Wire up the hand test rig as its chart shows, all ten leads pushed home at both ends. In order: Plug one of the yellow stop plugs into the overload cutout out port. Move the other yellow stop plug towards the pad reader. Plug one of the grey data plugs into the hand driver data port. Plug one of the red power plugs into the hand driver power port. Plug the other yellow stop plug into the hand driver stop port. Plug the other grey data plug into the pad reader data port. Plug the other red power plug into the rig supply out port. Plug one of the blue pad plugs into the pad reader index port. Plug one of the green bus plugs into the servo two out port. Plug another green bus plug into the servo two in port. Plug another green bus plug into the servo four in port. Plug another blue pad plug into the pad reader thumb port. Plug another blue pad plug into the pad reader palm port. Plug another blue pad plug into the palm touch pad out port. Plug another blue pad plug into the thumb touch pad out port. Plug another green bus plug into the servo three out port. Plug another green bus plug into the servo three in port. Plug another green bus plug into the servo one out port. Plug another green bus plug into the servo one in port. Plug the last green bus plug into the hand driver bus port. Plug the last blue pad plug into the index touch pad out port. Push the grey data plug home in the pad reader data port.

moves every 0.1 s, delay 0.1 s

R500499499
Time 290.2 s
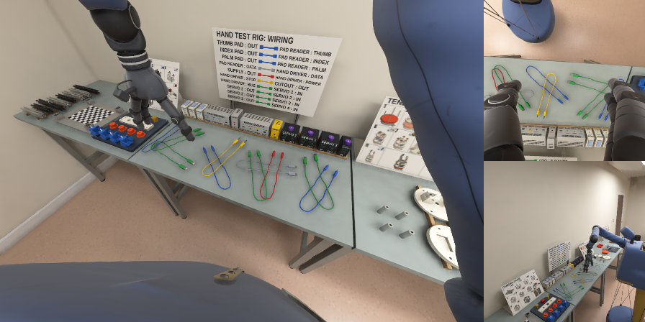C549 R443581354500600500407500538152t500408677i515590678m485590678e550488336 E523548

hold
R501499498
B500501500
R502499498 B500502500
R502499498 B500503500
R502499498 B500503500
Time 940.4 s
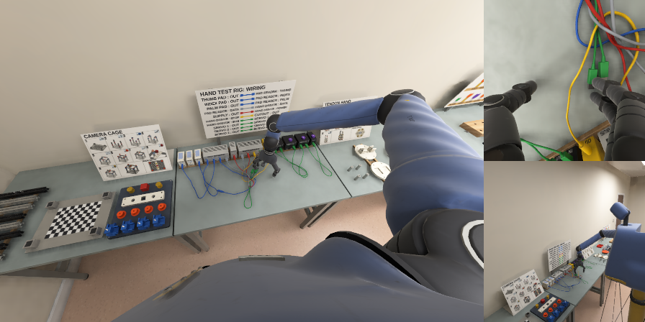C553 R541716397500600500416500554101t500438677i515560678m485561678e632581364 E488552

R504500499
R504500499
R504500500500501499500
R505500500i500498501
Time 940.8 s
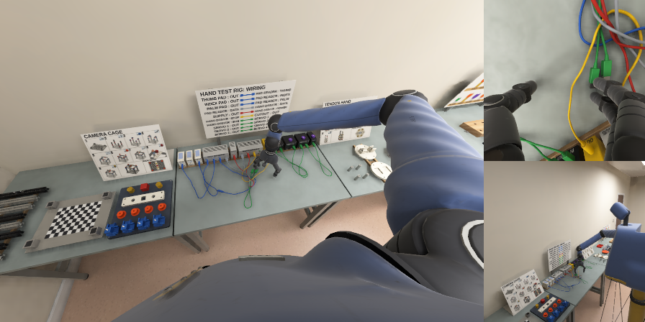C553 R542716397499600500416499554102t500438677i515562678m485561678e633581363 E488552

R505500499i500497501
R505500499
R505500499i500495501
R505500499
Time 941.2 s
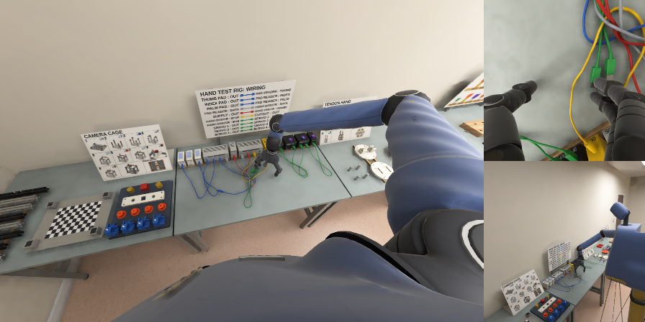C553 R544716398499600500416499555102t500438677i515563678m485561678e635581363 E488552

R504500499i500495501
Ri500495501
R500500499500500499500i500495500
hold
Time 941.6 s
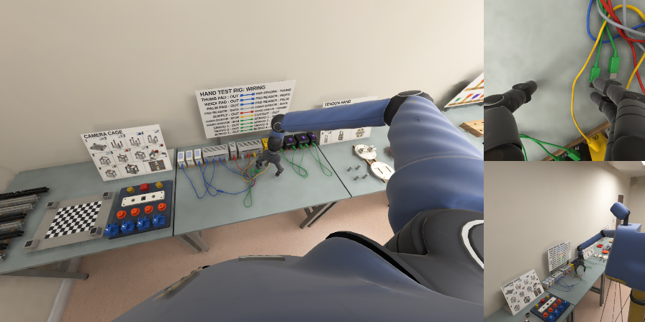C553 R546716398499600500416499555101t500438677i515562678m485561678e636580362 E488552

Ri500495500
hold
R501500498
R504500499
R506499500
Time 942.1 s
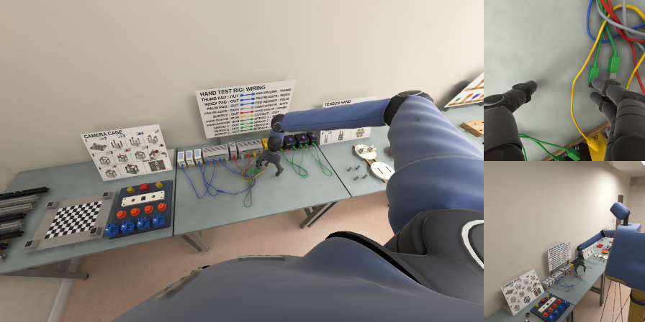C553 R546716398499600500416499555101t500438677i515560678m485561678e636580362 E488552

R506500501
R506500501
R506500501
R507500501i500498501
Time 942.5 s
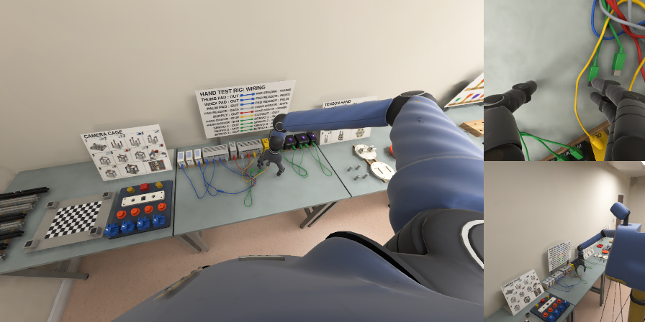C553 R548716399499600500416499555100t500438677i515559678m485561678e637580361 E488552

R507500500
R506500500
R506500501i500498500
R505500500
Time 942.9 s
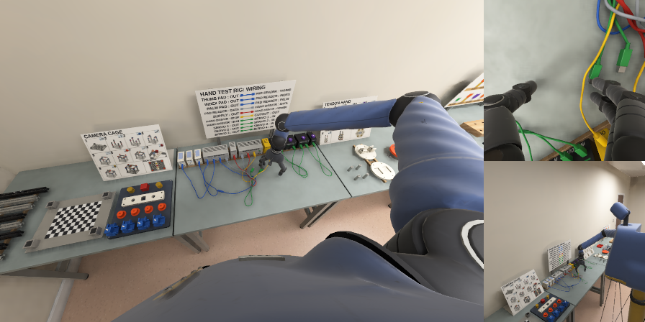C553 R551716400499600500416499555101t500438677i515560679m485561678e639580359 E488552

Ri500500499
Ri500501500
Ri500501500
Ri500501500
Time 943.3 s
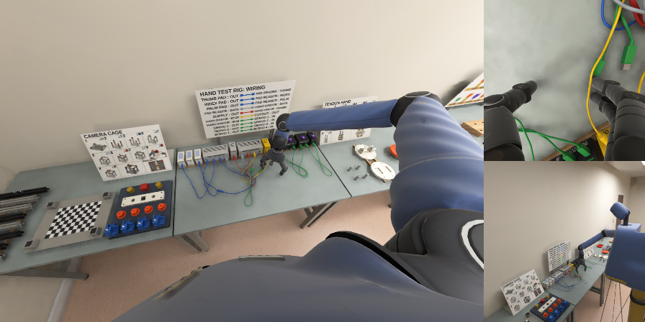C553 R552716400500600500416500555100t500438677i515559678m485561678e639580359 E488552

R500498499i500501500
R501498500
R502497499
R504496498
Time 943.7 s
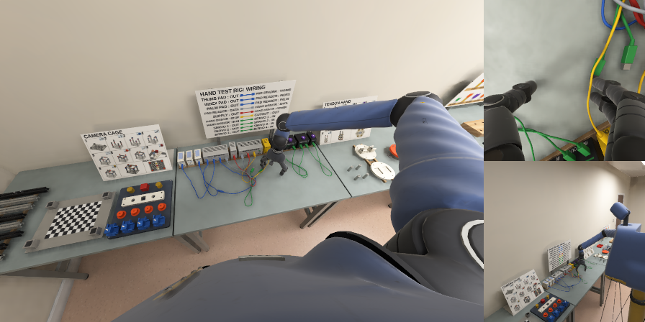C553 R553716400500600500416500555101t500438677i515560678m485561678e640580359 E488552

R505496497
R504497496
R503498495
R502499494
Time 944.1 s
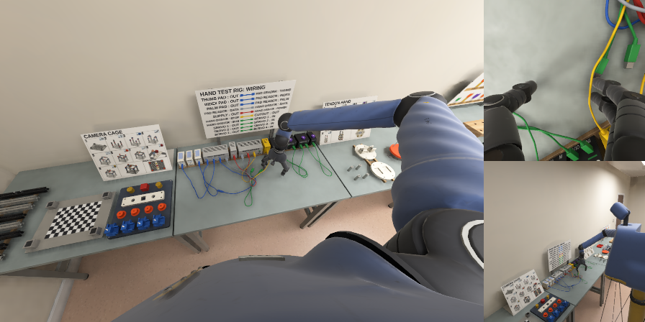C553 R555715399500600500416500555101t500438677i515560678m485561678e641579358 E488552

R501499494
R501499494
R501499494m500499500
R501499493
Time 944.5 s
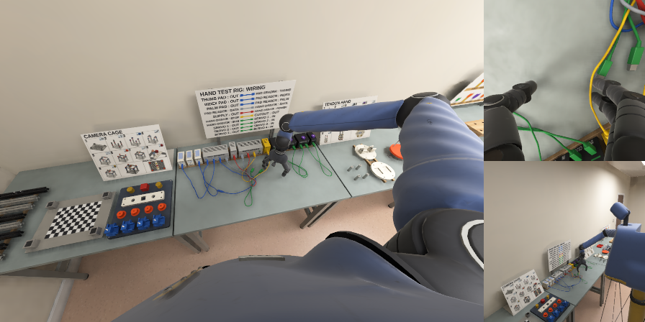C553 R556715397500600500416500555101t500438677i515560678m485561678e643579357 E488552

R502499493
R502499493
R500500494
R500500494
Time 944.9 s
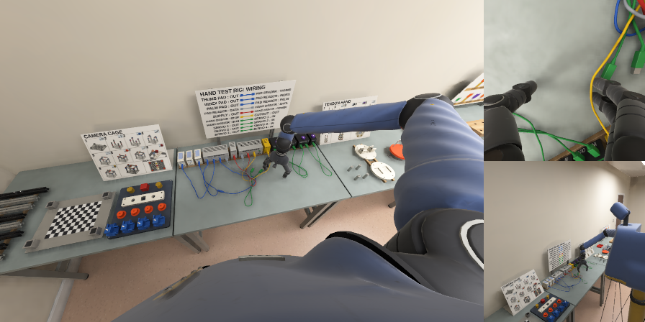C553 R557715395500600500416500555101t500438677i515560678m485561678e644579356 E488552

R500500493
R500500493m500498500
R500500493m500498499
R500499493
